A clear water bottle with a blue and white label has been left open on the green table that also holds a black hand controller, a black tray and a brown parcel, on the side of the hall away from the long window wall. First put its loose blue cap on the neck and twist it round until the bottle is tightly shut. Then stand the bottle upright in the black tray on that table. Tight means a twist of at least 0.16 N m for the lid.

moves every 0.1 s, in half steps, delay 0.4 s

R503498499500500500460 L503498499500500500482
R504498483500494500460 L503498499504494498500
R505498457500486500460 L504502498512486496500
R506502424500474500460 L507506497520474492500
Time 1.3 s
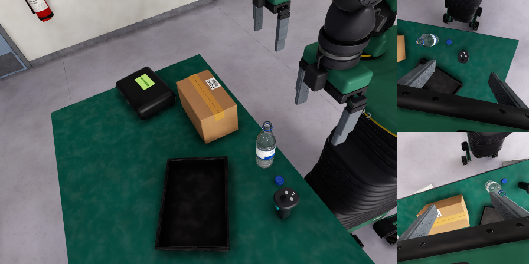C551 R534613428500600500535500406110e611535442 L546608343500600500535500406110e624538347

R507506398500464500500 L507510497528464488500
R509514385499460502500 L506512499533460487500
R511526384499458502500 L507512497533460487500
R514540391500456500500 L507512497533460487500
R514554398500456500500 L506512499532460488500
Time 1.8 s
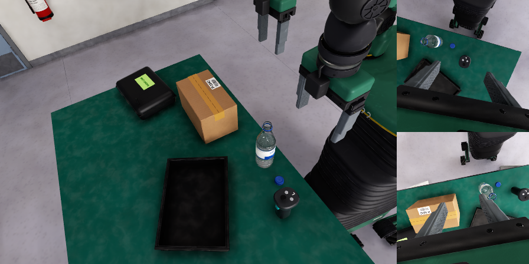C551 R535614417500600500548500412060e609535441 L546609344504599511548507413092e622539345

R510568407497458501500 L503514499532458488500
R506580420497460501500 L503514499533458487500
R506592431497464501500 L503514499533460487500
R505602440497466501500 L503514499533460487500
R505606450497470501500 L502512501532460488500
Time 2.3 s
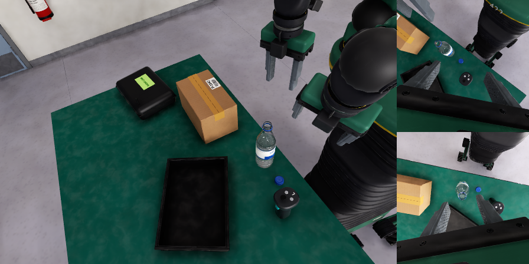C551 R538627385500600501580501440056e598537430 L547614343505589545581523446092e617541339

R505608460499474502500 L502512501532460488500
R509610470499478502500 L501512498533458487500
R509614477499480502500 L501512498533458487500
R507614483496482502500 L499514497532460485500
R502612489496484502500 L499516497532460485500
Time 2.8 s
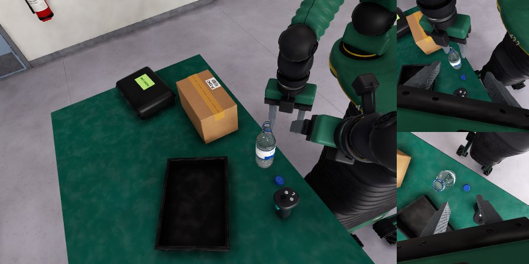C551 R539654369501600501594500466056e584543417 L547618343492572569596523487092e616543333

R501604496499488502500 L499514497530462489500
R499590502499492502500 L498512496526468491500
R499570504499496502500 L498508499520474492500
R498554506499498502500 L500504500515480493500
R498532506499498502500 L501502503508490496500
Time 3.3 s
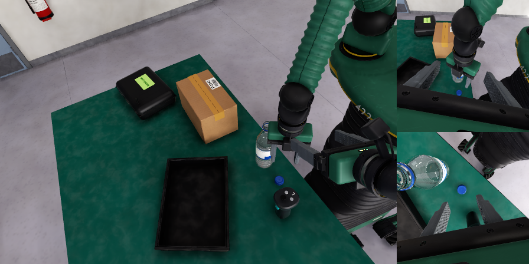C551 R540681365501600501598500481056e574553406 L546622341473553581596510525092e615544329

L501500503503496499500
hold
R501498503
hold
hold
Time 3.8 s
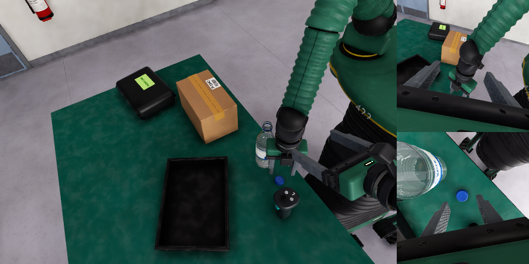C551 R540697365500600501599500485056e567563399 L545625340461543582590499543092e615544326

R501496503 L502496504
R502494504 L504494505
hold
R502496504
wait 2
R500514500
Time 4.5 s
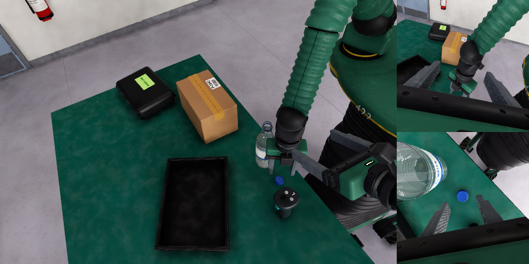C551 R540697365500600500599500485056e567563399 L546624341461542582590500543092e616544327

R500530500
R498544499
R498548499
R499542502
R499534504
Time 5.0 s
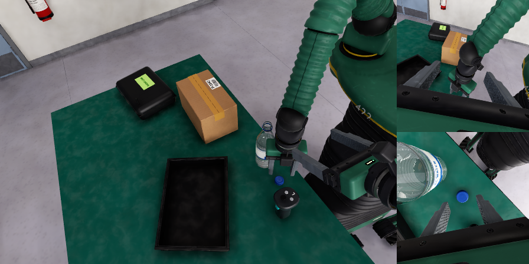C551 R540700365500600500599500484056e566566398 L546624341461542582590500543092e616544327

R501522503
R502514501
hold
hold
hold
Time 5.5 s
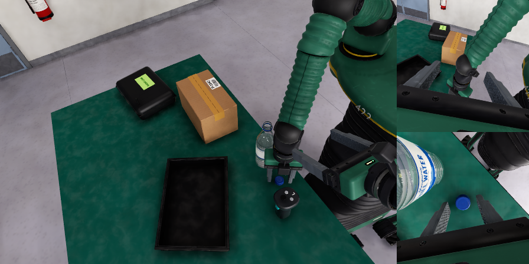C551 R539711365500600501599500484056e563574394 L546624341461542582590500543092e616544327

R501498503500500500460
R501498503500500500460
R501498503498500499460
R502496501498500499467
hold
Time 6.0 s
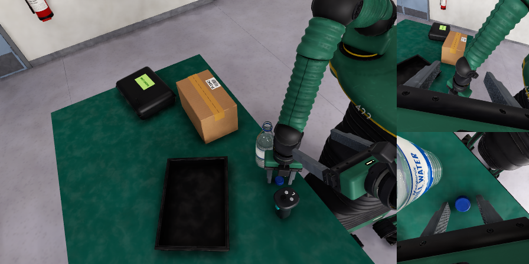C551 R539712364500600500599500484047e562574394 L546624341461542582590500543092e616544327

hold
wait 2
R501494503
R502478504499496502500
R502456504499492502500
R499428504500482500500 L502496504
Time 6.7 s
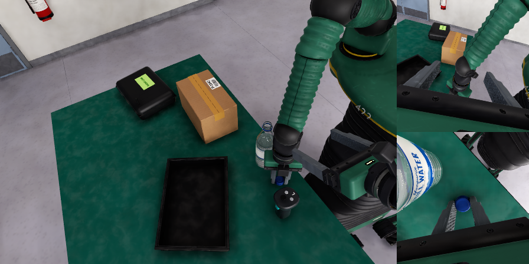C551 R539712364500600500599500484030e562574394 L546624341461542582590500543092e616544327

R500406507501472498500
R500396510501460498500
R502394511501450498500
R499400512500446500500
R497408515500444500500
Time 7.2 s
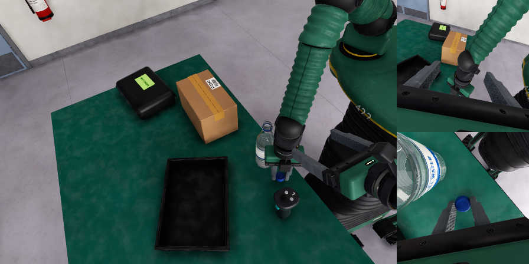C551 R539701365500600499600500494030e565564400 L546624341461542582590500543092e616544327

R496416517501444498500
R495422518501444498500 L500500507
R496428519501444498500 L494516523
R497432522500444500500 L488536545
R497436525500444500500 L482560565
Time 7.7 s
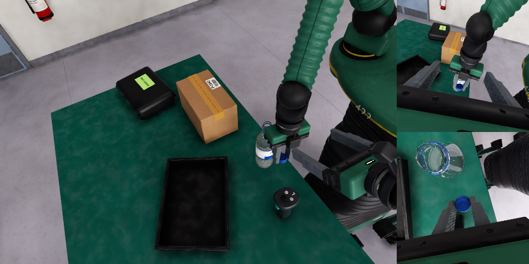C551 R539677367499600499594501535030e571553413 L546624341461542582590500543092e616544327

R497442529501444498500e525480527 L476578578
R493448532501444498500 L476592581
R492452533500446500500 L480598579
R491460535500452500500 L481602577
R490470536500460500500 L482600575e427562504
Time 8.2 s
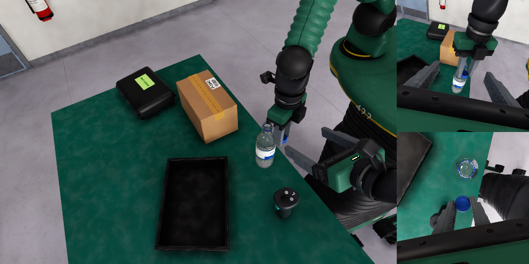C551 R538657373500600499560501580030e578544425 L542634351461542582590500543092e609548327

R488484538500476500500 L483590564e434560508
R490496536 L485576550
R496500524 L490556539
L495538528
L500518514
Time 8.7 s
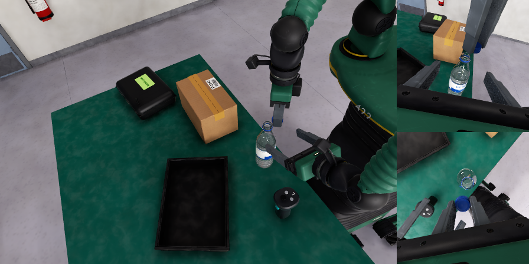C551 R535647382500600499521501598030e583541431 L536661371461542582590499543092e591562326

L502504504
hold
hold
hold
hold
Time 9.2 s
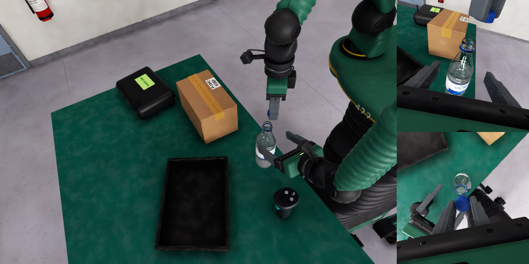C551 R533647386500600499520501598030e583540432 L534672379461542582590500543092e585569327

L503498499
R503498499 L504496498
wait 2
L502498501
hold
L497504508
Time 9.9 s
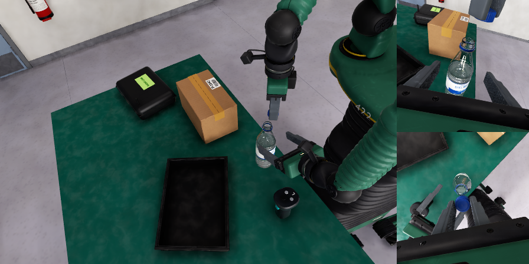C551 R533647386500600500520501598030e583540432 L534672378461543582590500543092e585569327

L492516519
L486528531
L480536540
L480538540
L484532535
L489524527
L493514517
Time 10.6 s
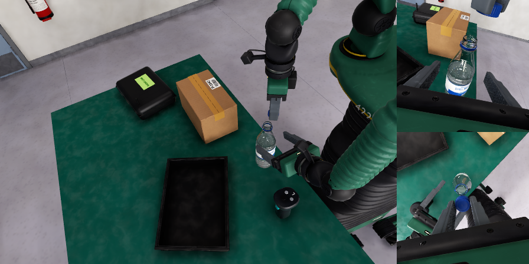C551 R533647386500600500520501598030e583540432 L531677383461542582590500543092e581575328

L498508511
hold
hold
hold
R497504501 L501496498500500500466
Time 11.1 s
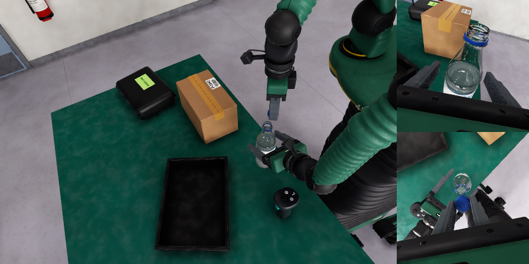C551 R533648386500600499520501598030e583540432 L528684390461542582590500543092e577581330

R493512500
R488520499
R487524501 L502498501
R492522502
R498516499
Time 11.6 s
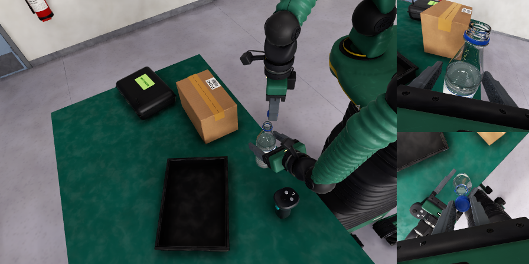C551 R533648386500600500520500598030e583540432 L527685390461543582590500543077e577581331

R503512499 L502498501500500500492
R502508501
hold
hold
R503498499
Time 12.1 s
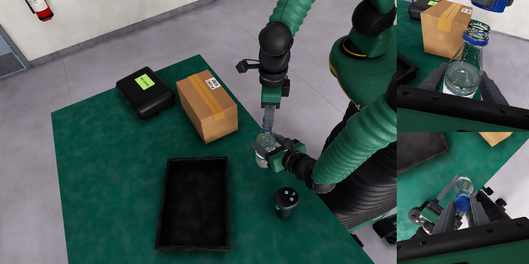C551 R530655386500600500520500598030e577543431 L527685390461543582590500543064e577581331

hold
hold
hold
R499502502
R497508505
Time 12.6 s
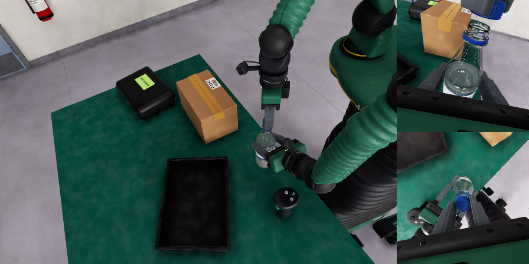C551 R530656386500600500520500598030e577543431 L527685390461543582590500543064e577581331

R498512503
R501516503
R503514502
R503512502
hold
R503500499
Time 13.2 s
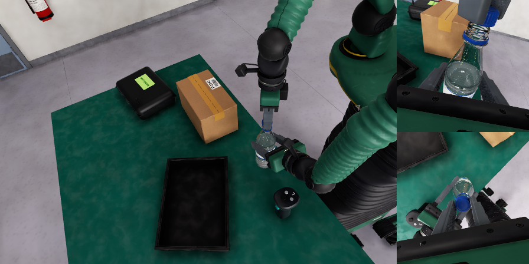C551 R530659386500600500520500598030e575544431 L527685390461543582590500543064e577581331

hold
hold
R502500501500536500500
R502500501500572500500
R502500501500596500500
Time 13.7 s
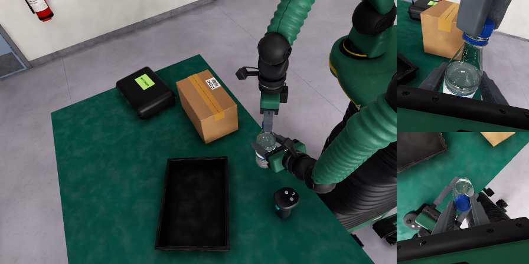C551 R530660386500600500520500598030e574545430 L527685390461542582590500543064e577581331

R502500501500608500500
R502500501500612500500
R502500501500614500500
R502500501500614500500
R502500501500614500500
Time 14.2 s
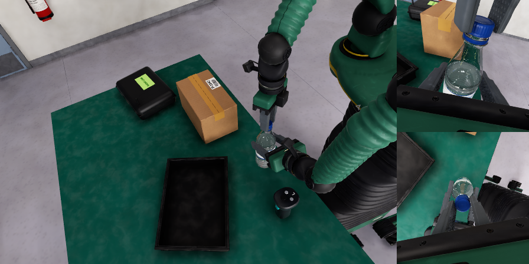C551 R530660386500600500575500567030e576544427 L527685391461543582590500543064e577581331

R502500501500614500500
R502500501500614500500
R502500501500614500500
R502500501500614500500 L500498500
R502500501499612502500
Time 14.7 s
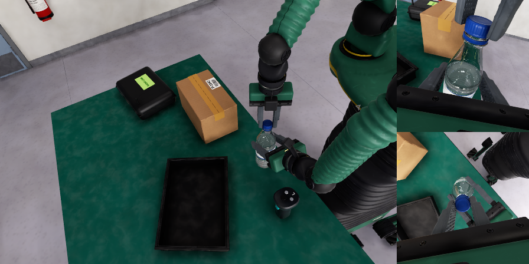C551 R530661386500600500595500469030e579544423 L528685391461542582590500543064e577581331

R502500501499612502500
R502500501500614500500
R502500501500614500500
R502500501499614502500
R502500501499614502500
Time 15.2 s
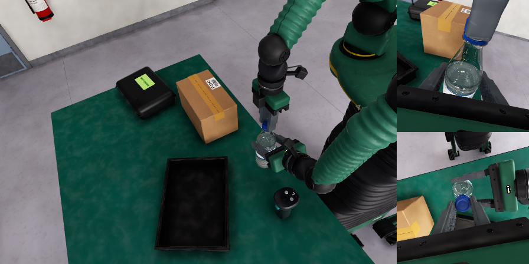C551 R530661386500600500521500402030e582544419 L528685390461542582590500543064e577581331

R503500499500614500500
R503502499500610500500
R503502499502598501500
R503502499500586500500
R501502498500568500500
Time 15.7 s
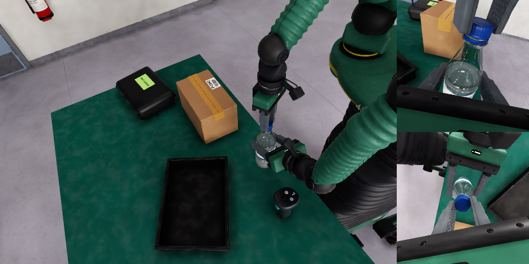C551 R529661386500600500425500434030e584544415 L527685390461542582590500543064e577581331

R501502498500552500500
R503502499500538500500
R503502499499528502500
R503502499499516502500
hold
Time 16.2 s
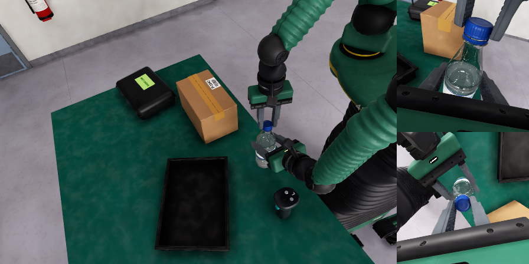C551 R529661386501600500400501500030e586545411 L527685390461542582590500543064e577581330

R501502498500502500500
hold
R502498501
R502498501
hold
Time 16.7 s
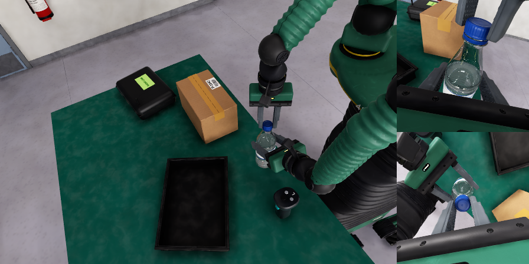C551 R530661386500600500401500513030e587545411 L528685390461542582591500542064e577581330

hold
R503498499500500500535
hold
hold
hold
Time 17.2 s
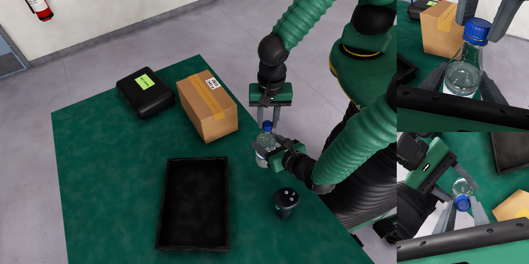C551 R530661386500600500401500513030e587545411 L528685390461542582591500543064e577581331

hold
R502486501
R501470503
R499448504
R498428511
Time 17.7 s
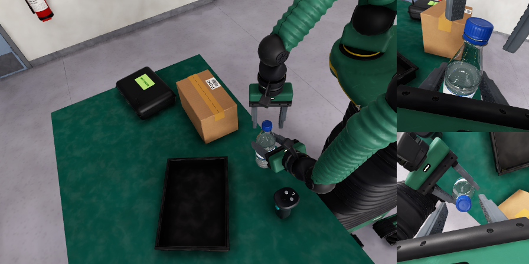C551 R530661386501600500401501513065e587545411 L527685390461542582590500543064e577581331

R497428537 L498490499500498500500
R496440570 L491476496500494500500
R496456594 L476454493500490500500
R499466604 L463438487500486500500
R501470595 L438430477501482503500
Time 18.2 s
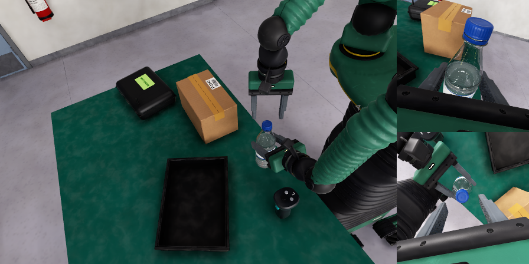C551 R529648389500600500401500513065e592541418 L527685390461542582590499544064e577581331

R500472578 L416434467501480503500
R499478558 L399444460502478501500
R499484543 L395456455502476501500
R500490524 L392470455500474500500e489512509
L393482458500474500500e482524512
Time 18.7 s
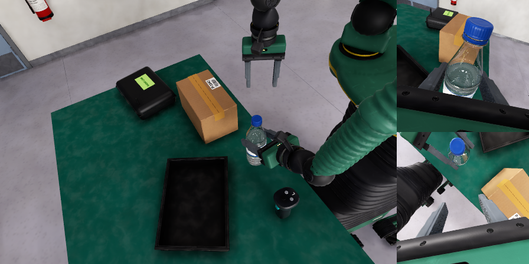C551 R527638413500600499401500512065e597537430 L513671385450543575583500555064e582571331

L392492460499474502500
R504498501 L393502458499474502500
L405508462501478503500
L422514466502480501500
L442514475500484500500
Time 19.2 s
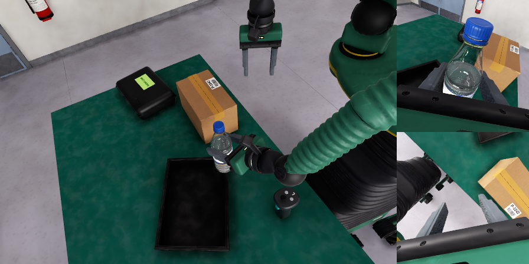C551 R527637419500600500401500512065e598536432 L484665374435543563569499572064e579576333

L461510483499488502500
L480504491
hold
hold
L506496499500500500500
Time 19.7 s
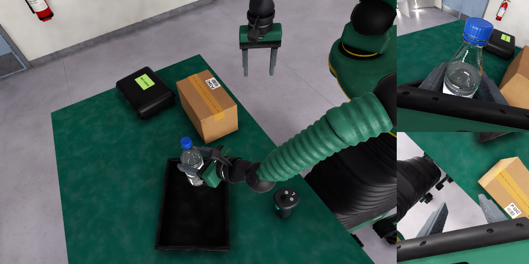C551 R527637419501600500401501512065e598536433 L464669366426542552557500582064e574588333

hold
hold
L504496501
hold
hold
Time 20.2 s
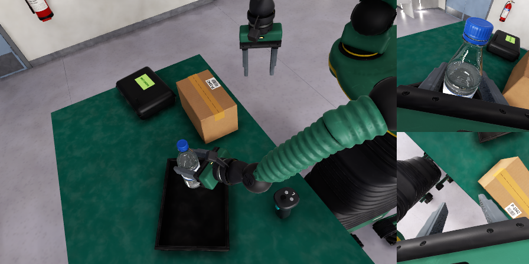C551 R527637419501600500401501513065e598536433 L463669365425542551557500582064e573589333

R506496499 L506494502
hold
hold
hold
L504508498
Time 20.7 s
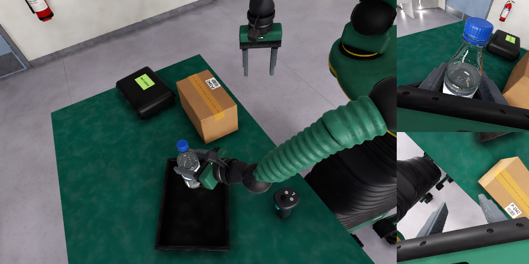C551 R527637419501600500401501513065e598536433 L463670366425542551557500582064e573589333

L506524499
R504496498 L504538501
L503542499
L503540499e490538508
L503530499
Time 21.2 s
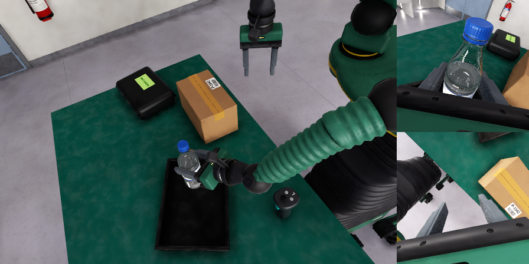C551 R527637419501600500401501513065e598536433 L463673366426543551557500582064e573591333

L503518502
L504510501
L506504499
L506502499
hold
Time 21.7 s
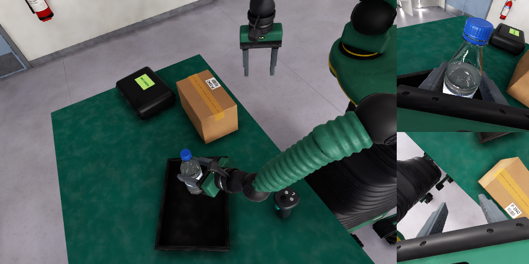C551 R527637419501600500401501513065e598536433 L463683366425542551557500582064e571599334

hold
hold
L503496499500500500500
hold
hold
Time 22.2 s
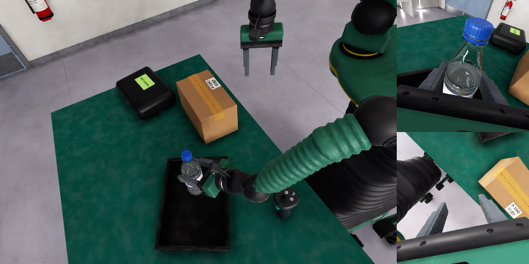C551 R527637419500600500401500513065e598536433 L463684366425542551557500582064e571600334

hold
hold
hold
hold
hold
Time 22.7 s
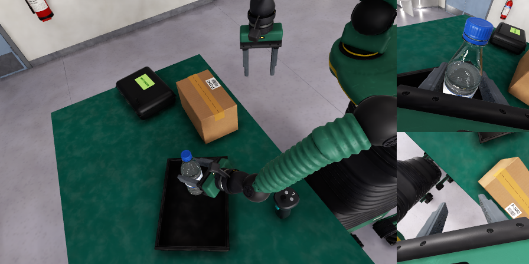C551 R527637419501600500401501513065e598536433 L463684366425542551557500582064e571600334

L503496499500500500540
L503496499500500500540
L503496499500500500537
hold
hold
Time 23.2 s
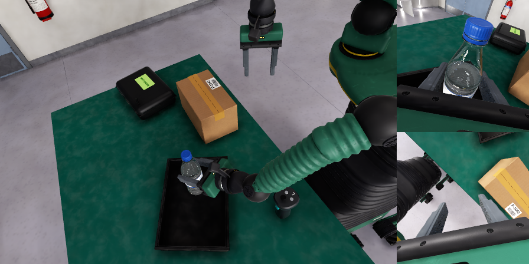C551 R527637419501600500401501513065e598536433 L463684366425542551557500582064e571600334

hold
L507496497
L516490491
L527482482
L541466472
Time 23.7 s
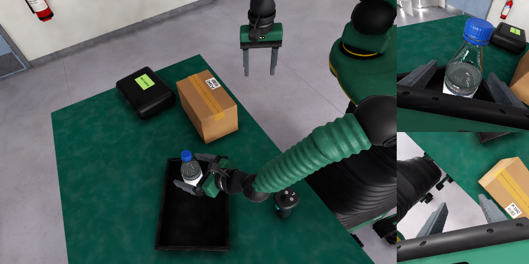C551 R527637419501600500401501513065e598536433 L463684366425542551557500582105e571600334

L554456464
L563446458501500498500
L564442456
L558446462
L549456468
